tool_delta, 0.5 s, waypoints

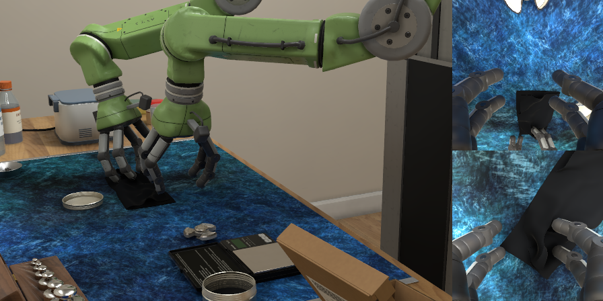R -192 417 1328, 28 95 -15, -47 0 -88, 57, tips 18 -37 147, 18 36 147, -18 39 147, -18 -37 147. L -91 368 1118, -12 97 21, -91 -3 -41, 55, tips 18 36 147, 18 -36 147, -18 -36 147, -18 36 147. Camera 439, -1 28 96, 100 2 0

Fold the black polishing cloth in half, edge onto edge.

R508500477500500500501t500499500i500501500m500498500r500499500 L500500500t500501500i500500500m500500500r500500500
